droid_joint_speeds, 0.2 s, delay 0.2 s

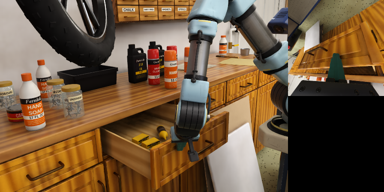R joints 49 31 29 136 113 -62 -14, 387 -398 101, -44 -51 -74, 77 -64 -1, 0. Torso joints 587. Camera 978 91 516, -64 -71 -29, -73 68 -5

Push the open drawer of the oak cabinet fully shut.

[0.21, 0.08, -0.16, -0.25, -0.16, 0.07, -0.31, 1.00, 0.000]
